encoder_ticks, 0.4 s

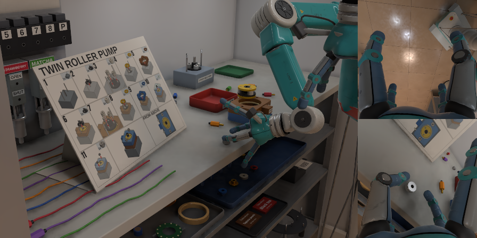R joints 105 8 -119 99 62 -103 -112, 473 -119 32, 71 -59 -38, -64 -77 0, 39, tips 0 -26 123, 95 0 110, 0 26 123, -95 0 110. L joints 88 69 -50 105 -72 112 -30, 418 280 265, 0 0 -100, 0 -100 0, 126, tips 0 73 123, 73 0 123, 0 -73 123, -73 0 123. Torso joints 407. Base. Camera 808 845 484, -18 -91 -37, -98 19 1
3247,2142,697,3178,2757,880,772,39,0,-26,123,95,0,110,0,26,123,-95,0,110,3047,2833,1484,3237,1232,3322,1709,126,0,73,123,73,0,123,0,-73,123,-73,0,123,407,0,0,2048

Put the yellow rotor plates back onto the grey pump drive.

3300,2291,805,3262,2832,975,671,48,0,-31,123,97,0,108,0,31,123,-97,0,108,3047,2833,1484,3237,1232,3322,1709,126,0,73,123,73,0,123,0,-73,123,-73,0,123,407,0,0,2048
